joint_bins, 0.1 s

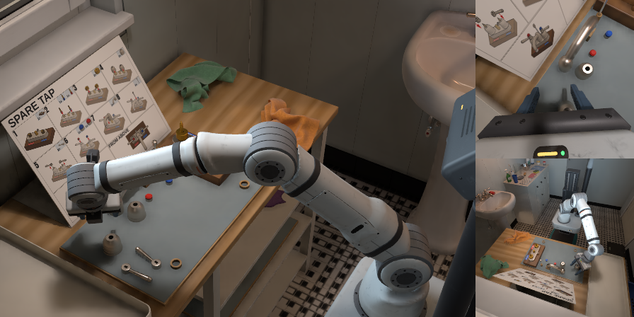R joints -30 41 70 -31 66 92, 695 242 85, 31 -36 -88, -77 -64 0, 63. Torso joints 296. Base. Camera -123 968 1215, 39 -63 -67, -84 -54 1

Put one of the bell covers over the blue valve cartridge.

128 128 128 128 128 128 146 128 128 128 128
